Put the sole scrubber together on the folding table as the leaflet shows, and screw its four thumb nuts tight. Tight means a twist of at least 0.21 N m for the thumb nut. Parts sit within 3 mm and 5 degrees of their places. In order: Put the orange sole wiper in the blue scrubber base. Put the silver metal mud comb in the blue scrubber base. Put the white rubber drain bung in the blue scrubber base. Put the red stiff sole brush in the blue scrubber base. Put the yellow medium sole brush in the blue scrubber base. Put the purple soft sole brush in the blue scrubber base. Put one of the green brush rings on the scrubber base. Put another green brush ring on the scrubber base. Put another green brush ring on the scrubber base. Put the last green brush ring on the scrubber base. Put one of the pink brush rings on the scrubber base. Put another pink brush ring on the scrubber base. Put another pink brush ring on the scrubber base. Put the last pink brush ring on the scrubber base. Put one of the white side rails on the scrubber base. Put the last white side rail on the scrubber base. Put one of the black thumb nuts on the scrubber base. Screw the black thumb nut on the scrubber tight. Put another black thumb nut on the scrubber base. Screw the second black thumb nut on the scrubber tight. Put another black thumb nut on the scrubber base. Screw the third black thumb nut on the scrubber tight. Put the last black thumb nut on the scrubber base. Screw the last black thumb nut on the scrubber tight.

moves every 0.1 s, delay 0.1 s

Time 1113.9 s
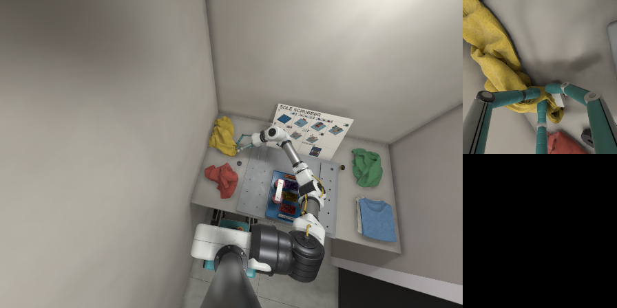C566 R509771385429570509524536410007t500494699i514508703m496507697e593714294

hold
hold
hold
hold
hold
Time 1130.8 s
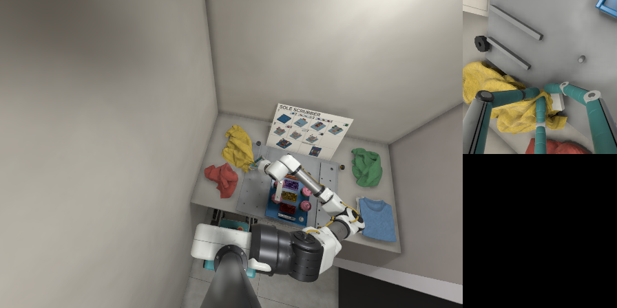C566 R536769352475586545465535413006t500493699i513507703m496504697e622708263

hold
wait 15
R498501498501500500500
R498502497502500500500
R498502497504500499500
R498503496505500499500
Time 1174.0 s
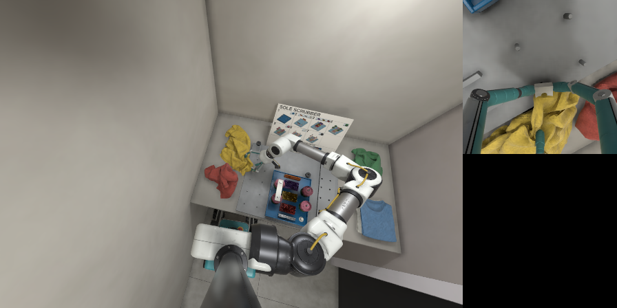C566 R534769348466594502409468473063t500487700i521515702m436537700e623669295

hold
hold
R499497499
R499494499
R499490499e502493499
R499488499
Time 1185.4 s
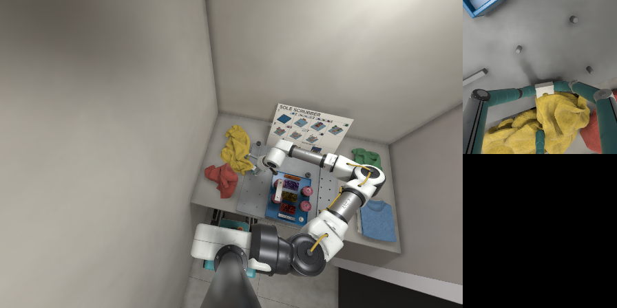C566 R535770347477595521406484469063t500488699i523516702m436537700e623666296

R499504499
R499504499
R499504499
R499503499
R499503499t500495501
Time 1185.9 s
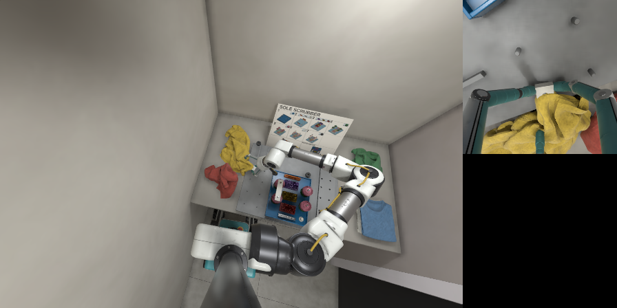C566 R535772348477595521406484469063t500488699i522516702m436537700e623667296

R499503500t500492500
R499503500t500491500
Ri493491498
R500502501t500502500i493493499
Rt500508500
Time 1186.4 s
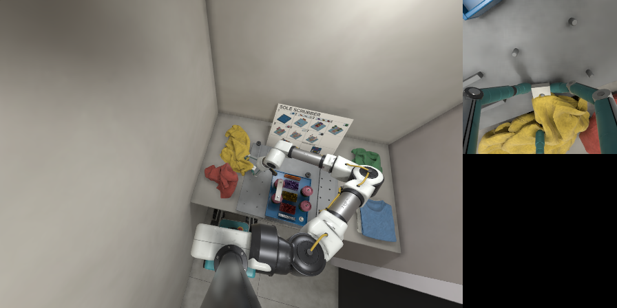C566 R535772347477595520406484469066t500478699i519513700m436537700e623667296

Rt500510500i493494498
Rt500510500
Rt500512499
R498502501t500512498i493493498
Rt500512496i492493498
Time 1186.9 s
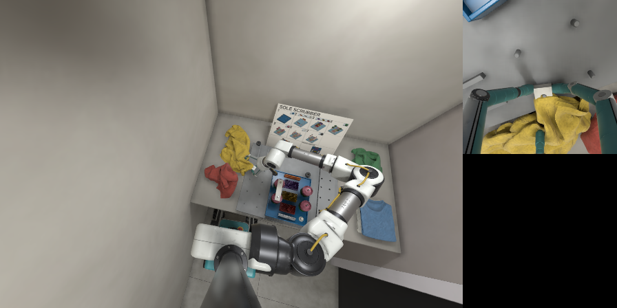C566 R535772348477595521406484469063t500485701i519516701m436537700e623667296

Rt500510496
Rt500506496i492493498
Rt500494498i510505501
Rt500494497i512507500
Rt500493498i514508501
Rt500487501i516509502
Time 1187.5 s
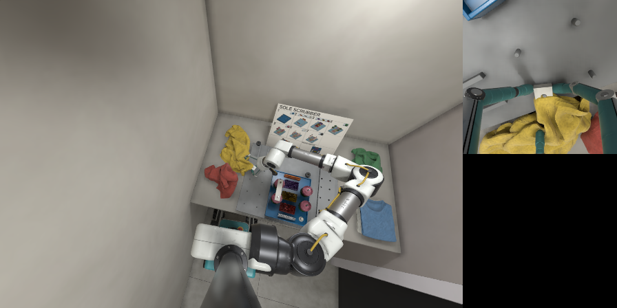C566 R535773348477595521406484469067t500481698i521517699m436537700e623667296

Rt500487503
Rt500491503i512504503
Rt500493503i507500503
Rt500491503i503496503
Rt500490503i499493503
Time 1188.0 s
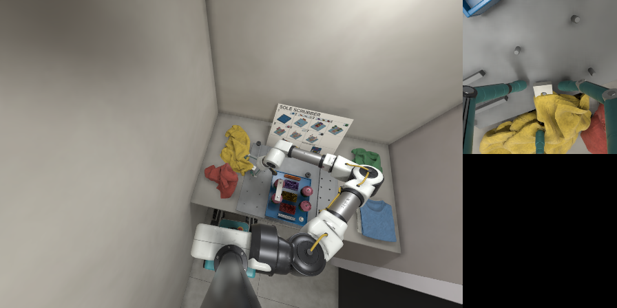C566 R535772348477595521406484469081t500470700i528523700m436537700e623667296

Rt500488502i497492502
Rt500489501i494491500
Rt500490500i492492498
hold
Rt500502500i504509498
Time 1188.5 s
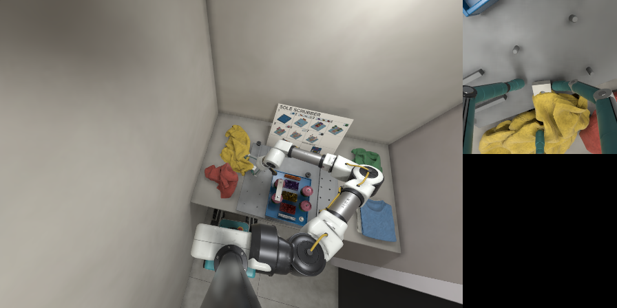C566 R535772348477595521406484469076t500466701i522514702m436537700e623667297

Rt500503500i503512498
Rt500503500i504513498
Rt500498500i505496500
R499501498m505497500
R498497498t500496500m509495499
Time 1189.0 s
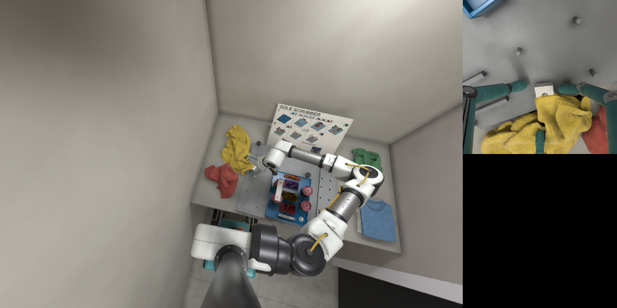C566 R535772348478595521406485469079t500470699i527522699m436537700e623667296

R499493499m509495499
R499489499m510494500
R499485500501496500500m511493500
R498484500501491498500m511493500e503488499
R497486500502486497500m511494500
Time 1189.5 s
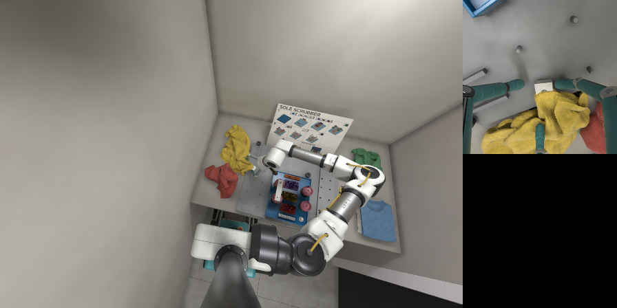C566 R535770348477595521406484468070t500467699i529517700m450529699e624666295

R495489501503482496500m511494500
R494492501504480496500m511494500
R494494501504479496500m510494500
R494494501504479496500t500508499i490494498m508495499
R494494501504479495500t500500501i500500499m501500500
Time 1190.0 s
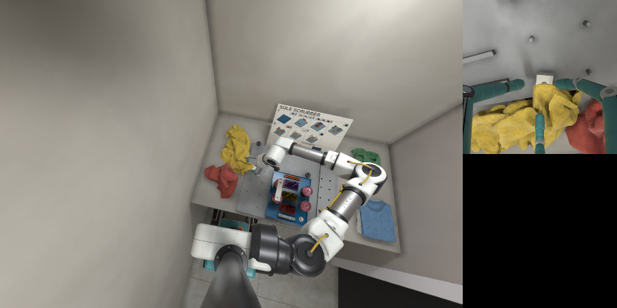C566 R534766348477595519417491444056t500467699i528517700m468518699e623663297

R494494501504479495500t500499500i501500500m501500500e496492506
R494495501504479495500i506503501m501500501
R495495501504479495500
R494494501504479496500t500499500
R494494501504479496500
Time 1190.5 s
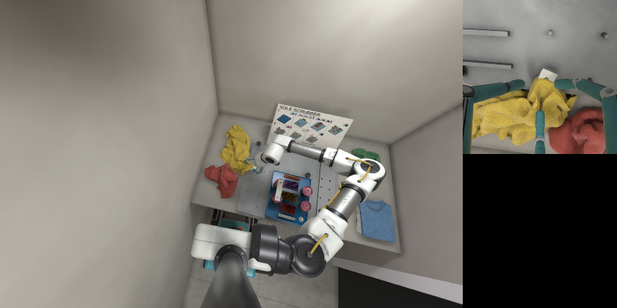C566 R532764349478596518437500422054t500467699i529516700m471517700e621660300

R494494501504479496500
R495494501504479495500
R495494501504479495500
R495494501503480495500
R495495501503482496500e496493505
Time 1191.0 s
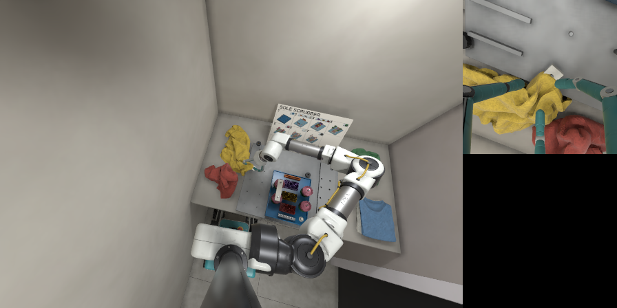C566 R531762350478596516463507407054t500467699i529516700m471517700e619658302

R495496501503484497500
R496497500503487497500
R497496500502490498500
R497497499501493498500
R498498499501495499500
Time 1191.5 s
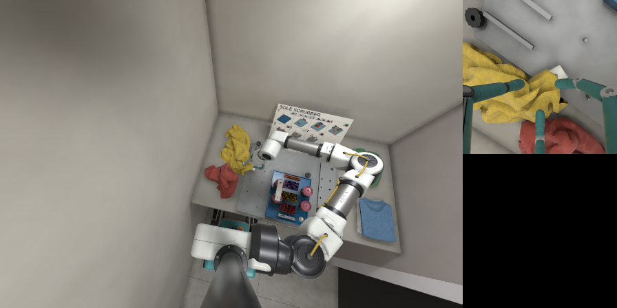C566 R530761351479597516482512402054t500467699i529516700m471517700e617656304

hold
hold
hold
R499500500
R499502500499500499500
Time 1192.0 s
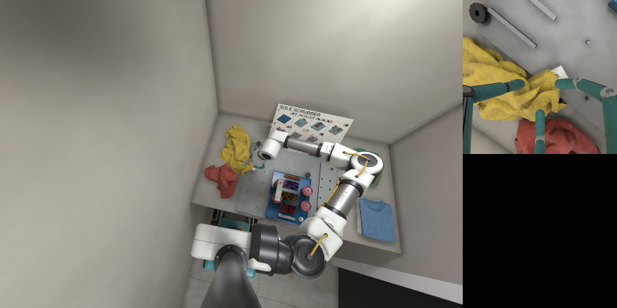C566 R529760351479597516486513402054t500467699i529516700m471517700e617656304

R499504500499500498500
R499506499498500498500
R499507499498500497500
R500508498498500497500
R500508499498500497500
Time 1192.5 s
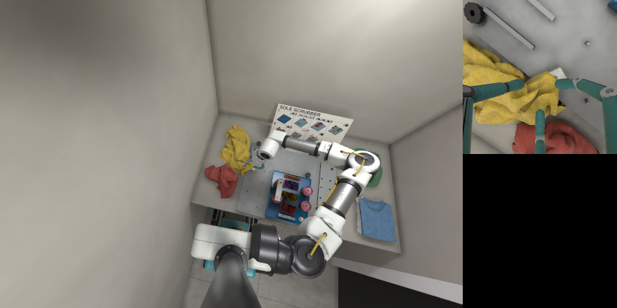C566 R530763351482598513486511402054t500467699i529516700m471517700e615657306

R501509499498500497500
R500509499498500497500
R500509498
R499509498499500498500
R499509499
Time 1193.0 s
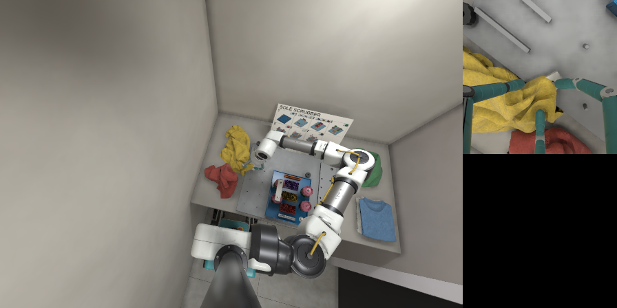C566 R531767350486598511486509401054t500467699i529516700m471517700e613658308

R499508499
R499507499
R498506499
R498505499
R498504499
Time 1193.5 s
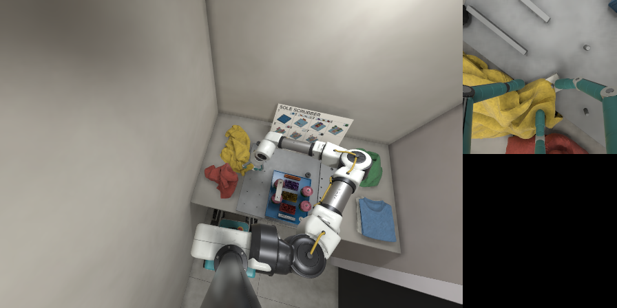C566 R531770350486599510486508401054t500467699i529516699m471517700e612660309

R498504499
hold
R499504499
Ri501502502
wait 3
Ri502503503
hold
Ri503503503
R498504500i503504503
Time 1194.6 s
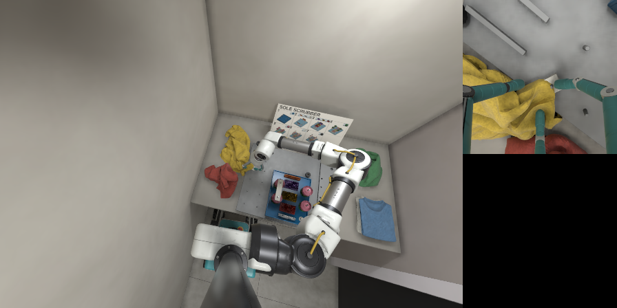C566 R531770351487599510487508401053t500467699i528516699m471517700e612660310

hold
Ri503504503
Ri503504503
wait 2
Rt500507500i503504502m506496500
Rt500514500m517490497
Rt500515500m519489496
Rt500516499m519489495
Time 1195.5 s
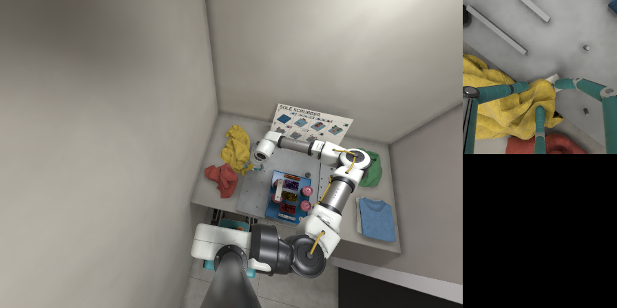C566 R531770351487599510487508401039t500477699i529517699m482511698e611660310

Rt500516498m516490496
Rt500517497m515491496
Rt500515497
hold
hold
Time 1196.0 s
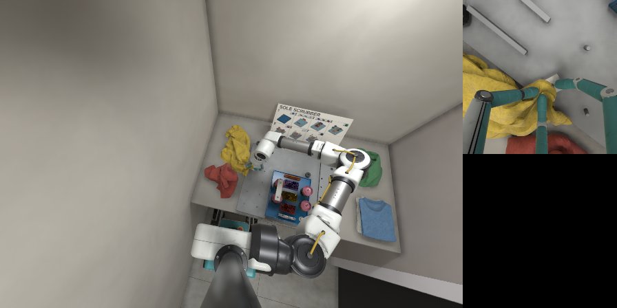C566 R531770351487599510487508401018t500492699i528517699m499505695e611660310

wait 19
R499504498501500502500
R500504497503500504500
R501503497505500507500
R501502496506500509500
R502502496507500510500
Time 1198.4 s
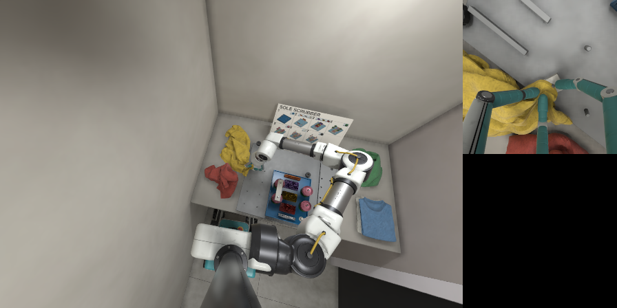C566 R531770351482598513486511402018t500493699i528517699m499506695e615660306

R502501495508500511500e525506473
R502501496508500511500
R502501496508500511500
R501500497507500509500
R500500497506500508500
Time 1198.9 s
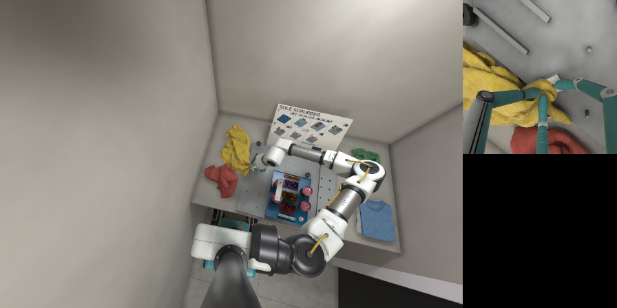C566 R531769351470593523484519403018t500493699i527518699m499506695e623662297

R499501497505500506500
R499501498504500505500
hold
hold
R498502498i505503502
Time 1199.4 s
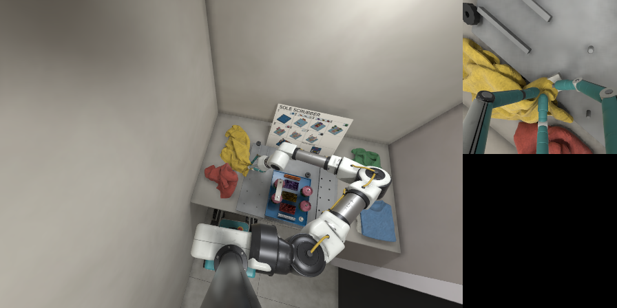C566 R531768351465590527483522404017t500493699i527517700m499506695e626663293

hold
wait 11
Ri508504500
Ri519511500
Ri522513501
Ri523513501
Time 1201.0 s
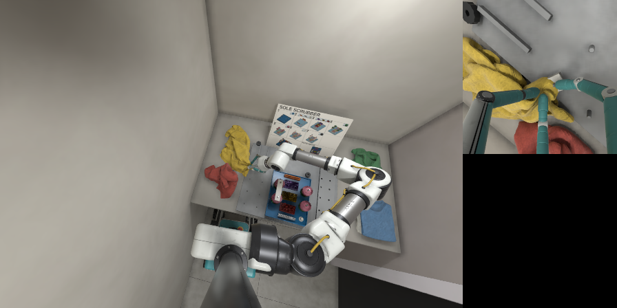C566 R531768351464589527483523404020t500494699i531519698m500506695e626663293

Ri523513501
Ri523513501
Ri523513501
Ri523513500
Ri522513500
Ri522514500
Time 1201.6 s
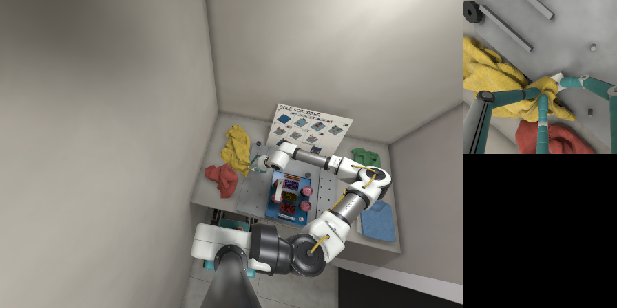C566 R531768351464589527483523404024t500494699i536522697m500506695e626663293

hold
Ri519512501
Ri517511501
Ri515510501
Ri514508502
Ri512507502
Ri510506503
R499504498i509505503
R498503498i508505503
R497502499i508505503
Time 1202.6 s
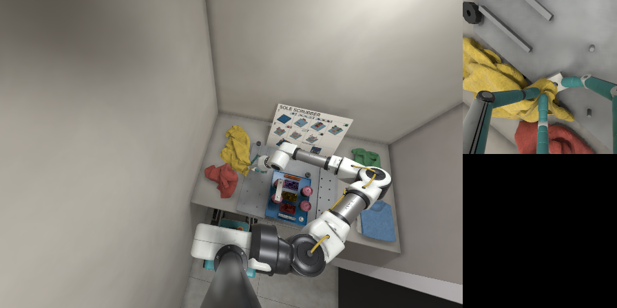C566 R531768351465590527483522404024t500494699i536522697m500506695e626663293

R496502500
Ri509506503
R496502501
Ri509507503
hold
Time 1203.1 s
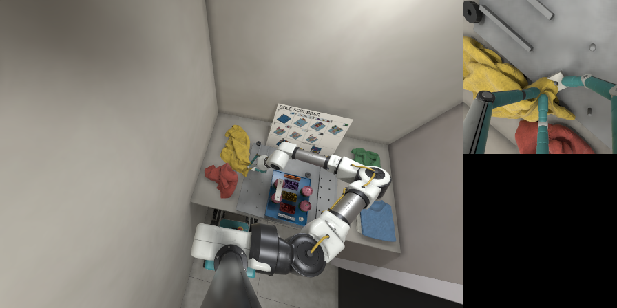C566 R530767351465590527483522404025t500494699i538523698m500506695e625663294

Ri509507503
Ri509507502
Ri510507502
hold
Ri511507502
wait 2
R497504499
hold
R496503500i511506502
hold
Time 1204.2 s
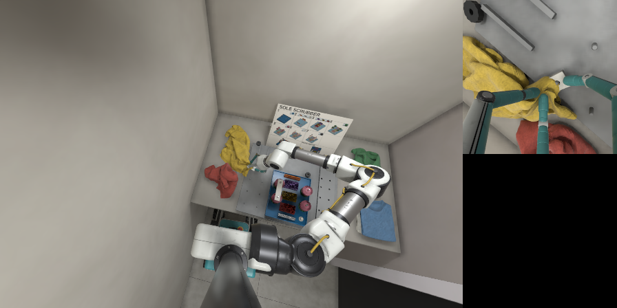C566 R530767351466590527483522404027t500494699i540524699m500507695e625663295

R496503501
R496503501
R496502501i508505502
Ri507505503
Ri506504503
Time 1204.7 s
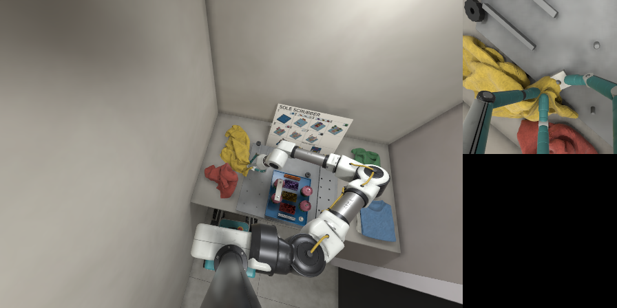C566 R529767352466590526483522404028t500494699i542525699m500507695e624663295

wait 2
R496503500
R495503501i507504502
R494502501i508504502
R494502501i508504502
R494502502i508504502
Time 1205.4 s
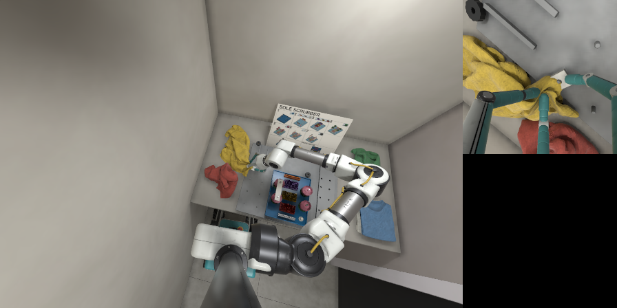C566 R529766352466590526483522404029t500494699i543526700m501507695e624663296

Ri506504502
R495502502i504503501
Ri502502501
Ri500501501
Ri497500501
Ri494499501
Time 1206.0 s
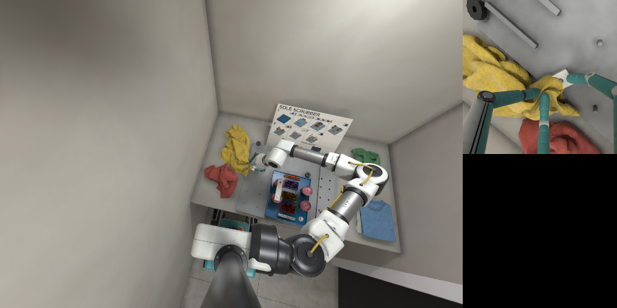C566 R528766352466590526483521404031t500495699i545527700m502507695e623663297

Ri492497501
Ri493497501
Ri497499502
Ri503502501
Ri510505501
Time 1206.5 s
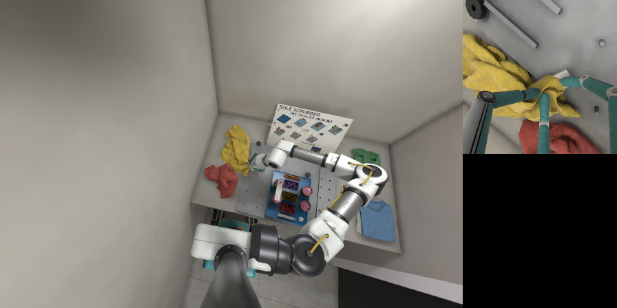C566 R528767352465590527483522404024t500495699i536523700m502507695e623663296

Ri515508500
Ri520510499
Ri522511499
Ri523511499
Ri522511499
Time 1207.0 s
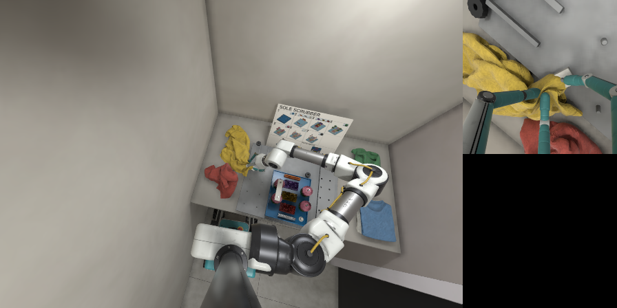C566 R528766353465590527483522404028t500495699i541525699m503507695e624663296

Ri519510500
Ri516509501
Ri512508501
Ri509507502
Ri506506503
Ri504504503
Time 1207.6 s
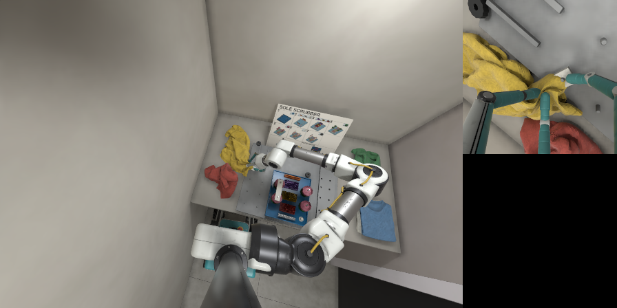C566 R528766353465590527483522404030t500495699i544526699m504507695e624663296

R498502499i503504503
Ri503504502
Ri504504501
Ri505504500
Ri505504499
Ri505504499
Ri505504499
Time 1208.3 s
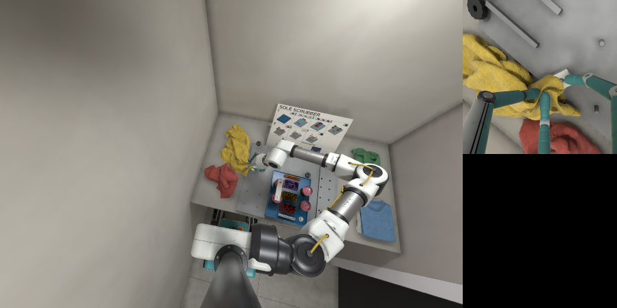C566 R528766352465590527483522404029t500495699i542526700m504507695e624663296

hold
Ri505504502
hold
Ri501503504
Ri501502504
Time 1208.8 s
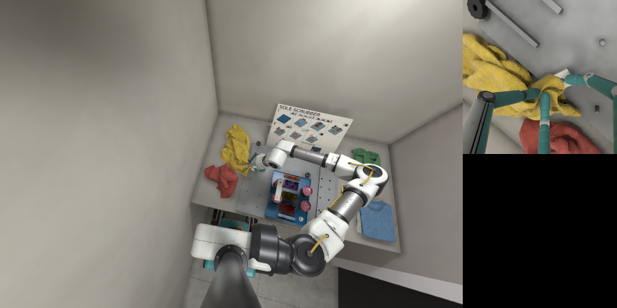C566 R528766352465590527483522404029t500495699i543526699m504507695e624663296

Ri500502504
Ri501503502
Ri502503501
Ri505504499
Ri507505498
Ri508505497
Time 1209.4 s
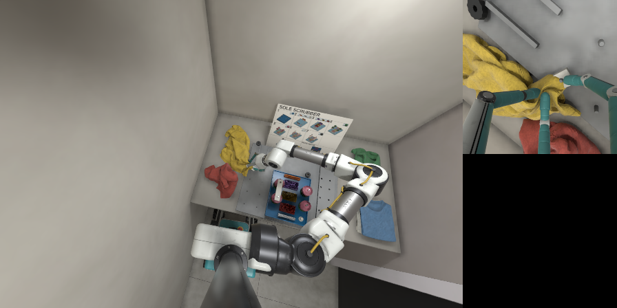C566 R528766352466590527483522404028t500495699i541525700m504507695e623663296

Ri509506497
Ri510506499
Ri509506502
Ri504503503
Ri499501504
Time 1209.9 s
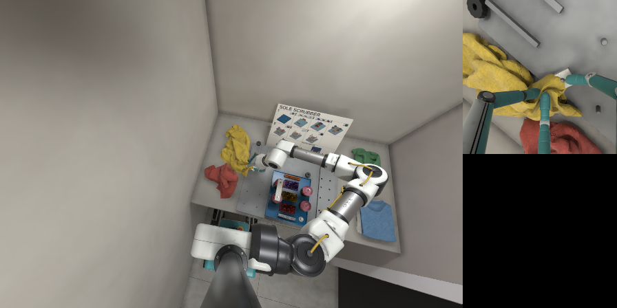C566 R528767352465590527483522404029t500495699i543526698m504507695e624663296

Ri497500504
Ri497500504
hold
Ri503503502
Ri508505501
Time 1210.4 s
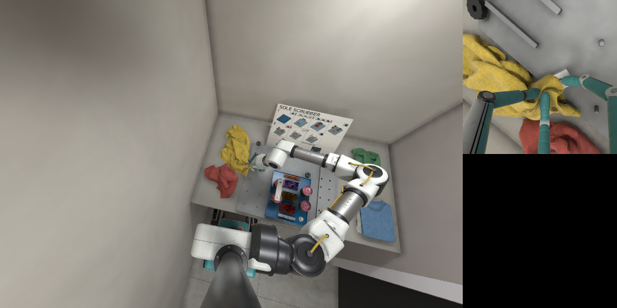C566 R528766352465590527483522404025t500495699i538523701m504507695e624663296

Ri513507499
Ri514508497
Ri513507497
Ri514508497
Ri515509499
R499500498501500502500i514509501
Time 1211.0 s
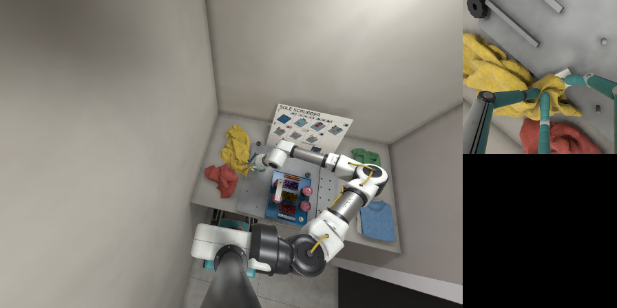C566 R528767352465590527483522404030t500495699i544526697m504507695e624663296

R500500498502500503500i506505503
R501500497504500505500i500502504
R502500497506500508500i495499505
R502499496508500510500i494499505e517506474
R502499496509500512500i495499504
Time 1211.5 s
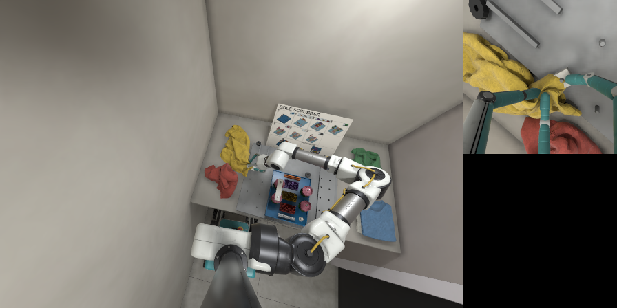C566 R529766352460587530482525405027t500495699i539525700m504507695e627664291

R502498495509500512500i503503502
R502498495509500512500i510506500
R501498496508500510500i514507497
R501498497507500509500i512505497
R501498497506500507500i513505497
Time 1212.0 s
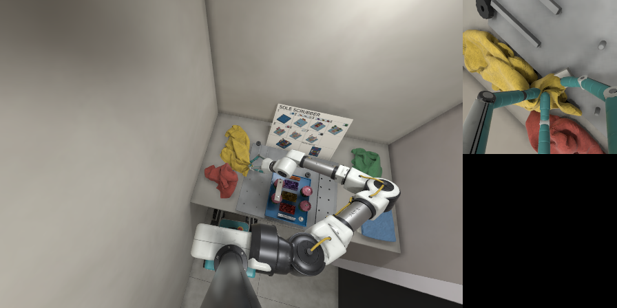C566 R529765351449576539478532408025t500495699i537523700m504507695e633667281

R501498497505500505500i517507498
Ri520509499
R498499498502500502500i518509501
Ri512506502
Ri506504503
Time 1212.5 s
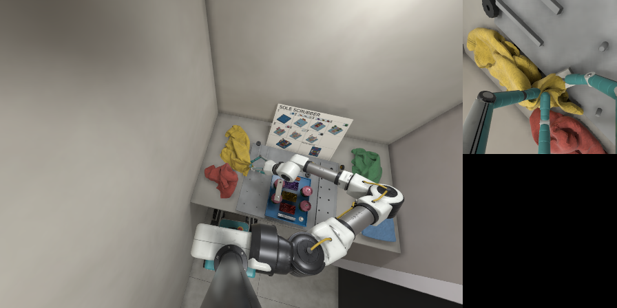C566 R530764351445572543476535410029t500495699i543525697m504507694e634668278

Ri501503504
Ri499502504
Ri498503504
Ri502504503
Ri508507502
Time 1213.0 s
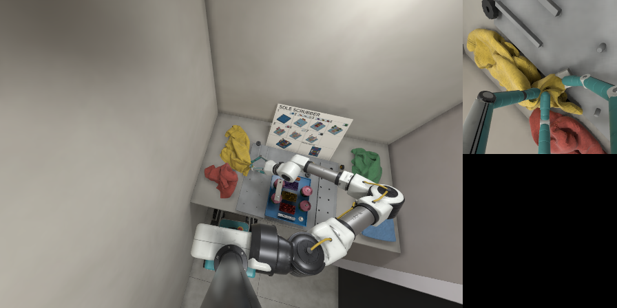C566 R530764351445572543476535410025t500495699i537523701m504507694e634668278

Ri515509500
Ri518509498
Ri516507498
Ri516506498
Ri519508498
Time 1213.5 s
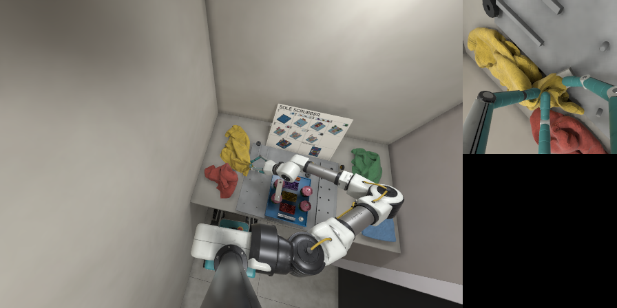C566 R530764351445571543476535410026t500495699i539524699m505507694e634668278

hold
Ri523513499
Ri522514499
Ri522514499
Ri522515498
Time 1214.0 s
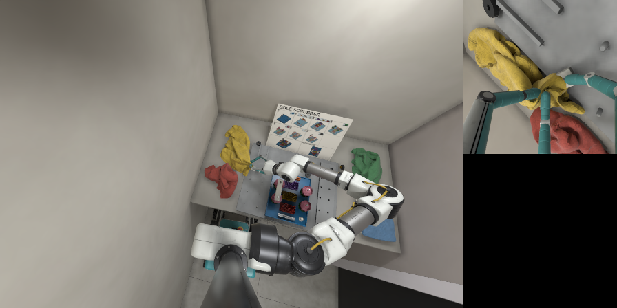C566 R530764352445571543475535410030t500495699i543526697m505507694e634668278

Ri521515498
hold
Ri517513499
Ri515511500
Ri512509501
Ri510507502
Ri507505503
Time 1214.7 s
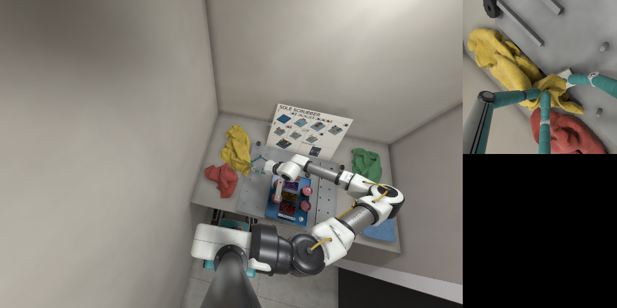C566 R530764352445572543476535410032t500495699i545528696m505507694e634667278

Ri506504503
Ri506503503
Ri508504503
Ri510505502
R495500500i513506502
R494500500i516508501
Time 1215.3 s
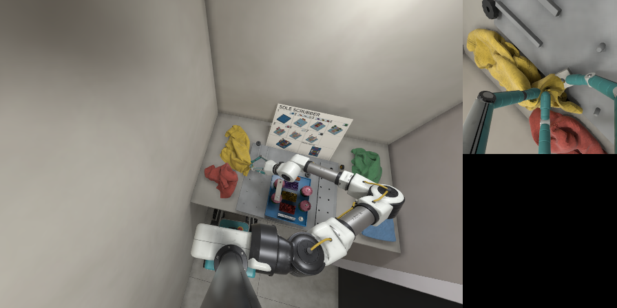C566 R530764351445572542476535409030t500495699i543527698m505507694e634667278

R494499501i518509500
R494499501i520511499
R494500501i521511498
Ri521511498
R495501500
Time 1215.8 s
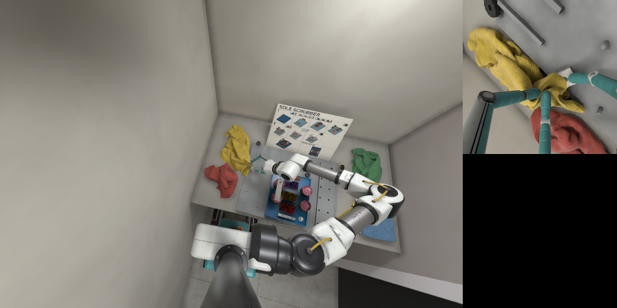C566 R529763352445572542476535409034t500496699i548529697m506507694e634667279

Ri516509500
Ri513508501
Ri509506502
Ri507505503
Ri505504503
Ri505504503
Ri506505503
Ri508506502
Ri510508502
